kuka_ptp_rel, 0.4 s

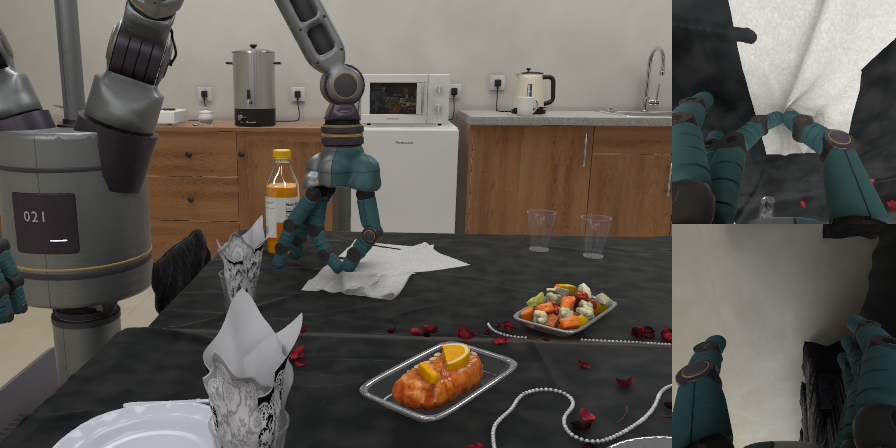R joints -20 63 5 76 -29 52 -48, 742 125 49, 0 0 -100, 0 100 0, 202, tips 0 -119 232, 37 116 235, 0 116 235, -37 116 235. L joints 18 36 -56 117 48 28 148, 293 693 -2, 1 1 -100, 33 95 1, 0, tips 0 12 232, 37 -127 230, 0 -12 235, -37 -128 231. Torso joints 25. Camera 1581 775 364, -97 -7 -22, -8 100 0

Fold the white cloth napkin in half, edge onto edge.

L: GRIP(47.8)
L: SET_thumb({thumb_x 0.0, thumb_y 38.5, thumb_z 8.5})
L: SET_index({index_x 0.0, index_y -25.0, index_z -17.7})
L: SET_middle({middle_x 0.0, middle_y -46.4, middle_z 13.6})
L: SET_ring({ring_x 0.0, ring_y -26.5, ring_z -18.7})
